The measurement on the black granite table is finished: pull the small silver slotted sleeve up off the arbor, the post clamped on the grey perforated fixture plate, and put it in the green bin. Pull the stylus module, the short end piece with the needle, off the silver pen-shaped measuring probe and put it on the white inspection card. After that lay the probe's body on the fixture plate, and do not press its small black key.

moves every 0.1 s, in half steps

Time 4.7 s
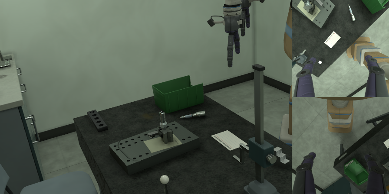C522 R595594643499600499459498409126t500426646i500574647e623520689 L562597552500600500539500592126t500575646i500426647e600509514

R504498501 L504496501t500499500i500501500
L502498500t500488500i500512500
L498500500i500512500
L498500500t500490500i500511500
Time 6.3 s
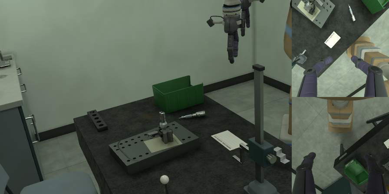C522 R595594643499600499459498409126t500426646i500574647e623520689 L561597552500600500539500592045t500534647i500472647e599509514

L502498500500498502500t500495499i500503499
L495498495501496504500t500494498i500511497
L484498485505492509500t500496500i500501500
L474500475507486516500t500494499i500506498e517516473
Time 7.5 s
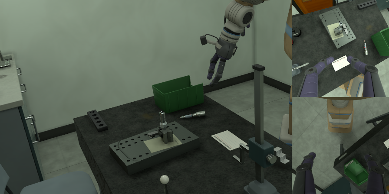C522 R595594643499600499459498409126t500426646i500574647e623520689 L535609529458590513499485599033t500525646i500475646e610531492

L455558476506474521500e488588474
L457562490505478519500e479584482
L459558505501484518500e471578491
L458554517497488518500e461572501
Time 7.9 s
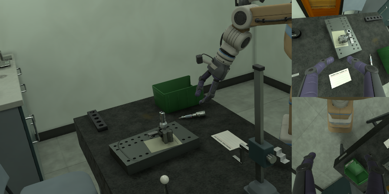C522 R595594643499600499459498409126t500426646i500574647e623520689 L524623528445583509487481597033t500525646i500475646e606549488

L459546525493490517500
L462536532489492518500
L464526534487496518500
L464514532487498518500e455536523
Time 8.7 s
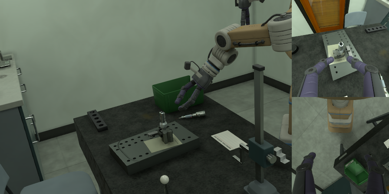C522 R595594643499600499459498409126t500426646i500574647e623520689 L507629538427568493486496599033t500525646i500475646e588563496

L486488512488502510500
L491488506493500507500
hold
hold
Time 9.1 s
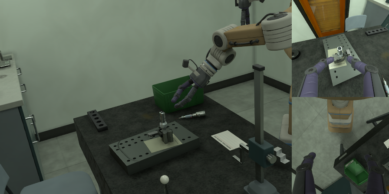C522 R595594643499600499459498409126t500426646i500574647e623520689 L505628539424565490486500599033t500525646i500475646e584563499

hold
L486510500
L468524496
L461530493
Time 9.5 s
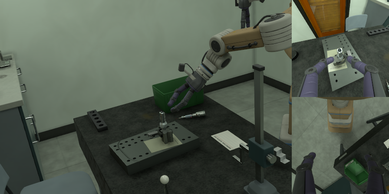C522 R595594643499600499459498409126t500426646i500574647e623520689 L500632538425565489486500599033t500525646i500475646e583564500

L463528493
L468522494500502502500
L476516498
L486508498
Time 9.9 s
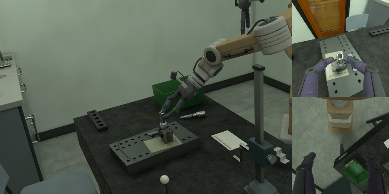C522 R595594643499600499459498409126t500426646i500574647e623520689 L493637537424565490486500599033t500525646i500475646e581566502

L492504499
L498500500
hold
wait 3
Lt500494500i500504500
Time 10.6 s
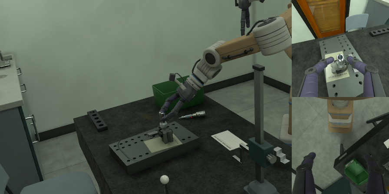C522 R595594643499600499459498409126t500426646i500574647e623520689 L492638536424564490487500599033t500525646i500475646e580567503

hold
Lt500494500i500505500
Lt500494500i500505500
Lt500494500i500504500
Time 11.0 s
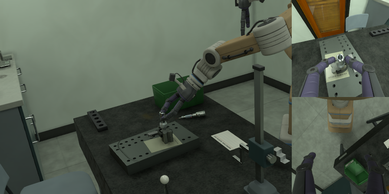C522 R595594643499600499459498409126t500426646i500574647e623520689 L492638536424564490487500599021t500518646i500480646e580567503

Lt500494500i500505500
Lt500500499i500505500
Lt500497499i500503499
Lt500493497i500508497
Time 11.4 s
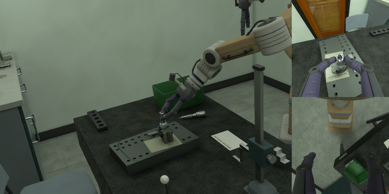C522 R595594643499600499459498409126t500426646i500574647e623520689 L492638536424564490487500599017t500516646i500483647e580567503

Lt500488496i500512495
L504494503i500514494
L504492503t500489496
L502486500
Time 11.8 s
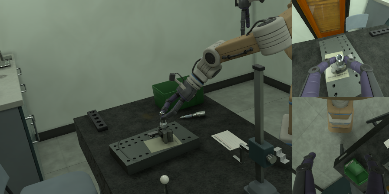C522 R595594643499600499459498409126t500426646i500574647e623520689 L492638537424564490487500599014t500514646i500483646e580567503

L502482500
L504480501
L504474503
L504470503
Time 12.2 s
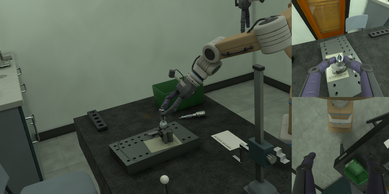C522 R595594643499600499459498409126t500426646i500574647e623520689 L492634537424564490487500599014t500514646i500483646e581565502

L504468501
L506464511504498499500
L507460530511496498500
L512468557523492496500e476486520
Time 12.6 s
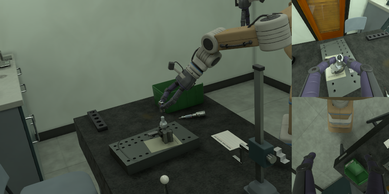C522 R595594643499600499459498409126t500426646i500574647e623520689 L493627539425565492485496599014t500514646i500483646e580563502

L519486591538488494500
L523498612546484494500
L524504620548482492500
L523504622549482488500
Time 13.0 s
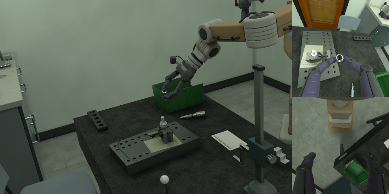C522 R595594643499600499459498409126t500426646i500574647e623520689 L497627562428569505474466590014t500514646i500483646e572563511

L525504622549482486500
L528504619547478484500e463506562
L534502620544470479500
L538500616539464472500
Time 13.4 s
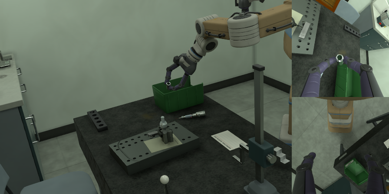C522 R595594643499600499459498409126t500426646i500574647e623520689 L502629590435573518454442567014t500514646i500483646e563565525

L542502617534456465500
L546502620531450461500e464474634
Re500502498 L549502616527448462500e481452633
L546500608525450464500e494448625
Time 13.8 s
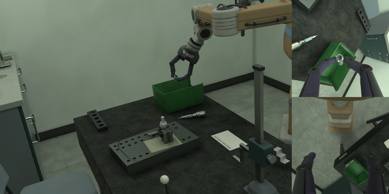C522 R595594643499600499459498409126t500426646i500574647e623520688 L512631615450585517421447531014t500514646i500483646e556560552

L540504596520452467500e506458617
L531510579515460472500
L523520563512470480500e515504574
L517528540508480487500
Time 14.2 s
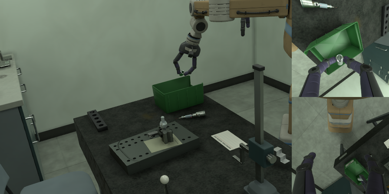C522 R595594643499600499459498409126t500426646i500574647e623520688 L520635633464592515407464499014t500514646i500483646e558555573

L509522518
L505514505
L504506499500500500500
L504500499
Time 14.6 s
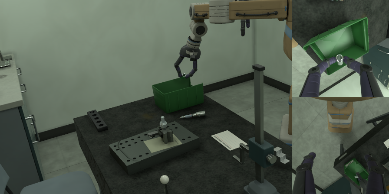C522 R595594643499600499459498409126t500426646i500574647e623520688 L520639636465593515406466494014t500514646i500483646e559558576

hold
hold
hold
L500528502499500496500
L495560503497500491500
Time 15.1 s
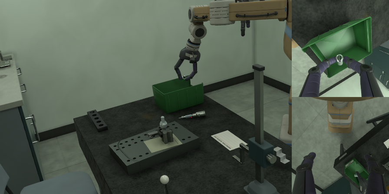C522 R595594643499600499459498409126t500426646i500574647e623520688 L520644636468594514405469495014t500514646i500483646e559559577

L493570505495500491500
L493566505495500493500
L493566503497500493500
L494566501497500491500
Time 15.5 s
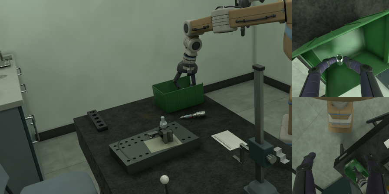C522 R595594643499600499459498409126t500426646i500574647e623520688 L518659636475596511403475495014t500514646i500483646e562569585

L496550501497500493500
L500530502498500498500
L502516500
L502506498500500500500
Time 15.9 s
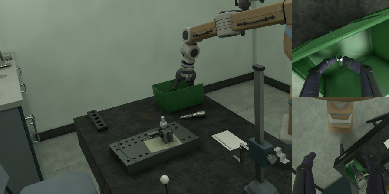C522 R595594643499600499459498409126t500426646i500574647e623520688 L517666637478597510403478496014t500514646i500483646e567575592

L504502499
hold
hold
hold
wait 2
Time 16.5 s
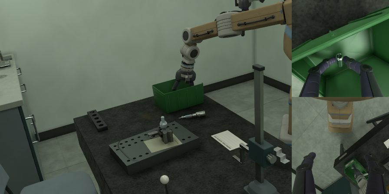C522 R595594643499600499459498409126t500426646i500574647e623520688 L517667637478597510403478496014t500514646i500483646e568576594

L507494497t500493497i500511496
Lt500497499i500504499
L505494497t500501500i500499500
L507488495t500503500i500497500
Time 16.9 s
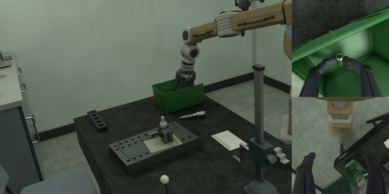C522 R595594643499600499459498409126t500426646i500574647e623520688 L517667637478597510403478496016t500515646i500482646e568575593

L511460496501500504500t500505500i500495500
L513426494504500511500t500515500i500488500
L516396491506498513500t500512500i500492500
L519388483508492512500
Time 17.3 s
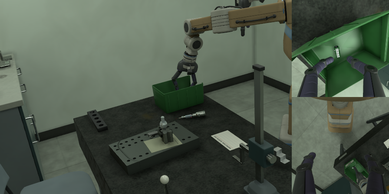C522 R595594643499600499459498409126t500426646i500574647e623520688 L519653636471595512404472495038t500527647i500473647e561567581

L526414456512462500500t500501500e479456433
L529454426519428483500e483464434
Re498498502 L530480408521408473500e489462433
L532494400517400471500e495466434
